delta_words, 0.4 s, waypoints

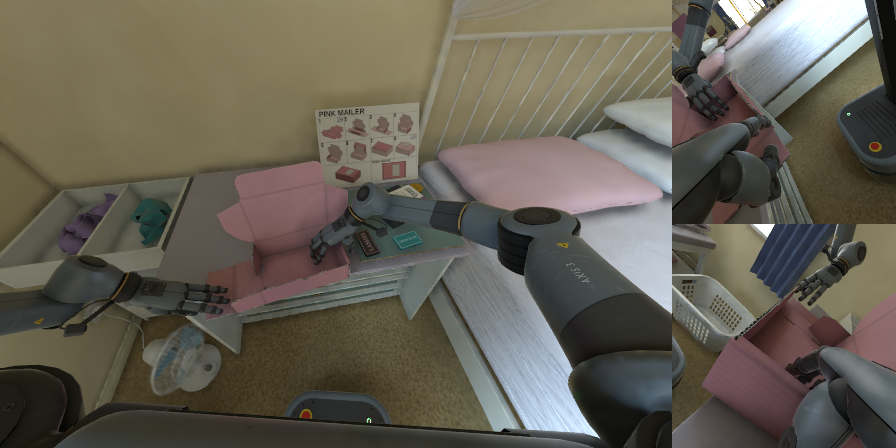R -7 589 405, -5 100 0, -95 -5 -32, 96, tips 17 -9 122, 29 106 123, 6 107 124, -18 107 121. L -391 586 216, 0 100 0, -99 0 -15, 49, tips 28 -82 92, 33 -142 96, 6 -153 102, -22 -147 95. Base. Head 3 48. Camera 1364, 0 74 67, 100 0 0

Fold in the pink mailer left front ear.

R down 15 near 1 tipright 3t501501501i500499500m500501501r500500500 L right 7 down 7 near 48 cw 4 open 1t500500500i500500500m500499500r500502503 B500500500 E501500
